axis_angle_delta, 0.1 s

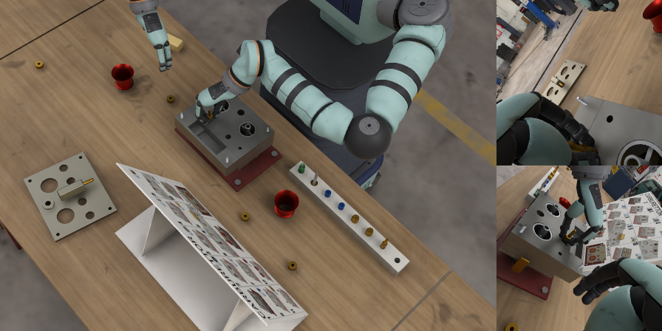R 476 -173 966, -1 1 -100, 36 93 0, 54, tips 13 6 105, 18 73 105, 3 72 105. L 477 1 913, 4 3 -100, -92 40 -2, 4, tips 13 -30 105, 18 -47 105, 3 -45 106. Base. Camera 1048 630 2143, -38 -33 -86, -73 68 6

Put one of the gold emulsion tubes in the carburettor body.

right gripper: 5.4; thumb: 0.0 0.0 0.0; index: 0.0 0.0 0.0; middle: 0.0 0.0 0.0
left position: 0.0 0.0 0.0; gripper: 0.6; thumb: 0.0 0.1 0.0; index: 0.0 -0.1 0.0; middle: 0.0 -0.2 0.0
base: 0.0 0.0 0.0
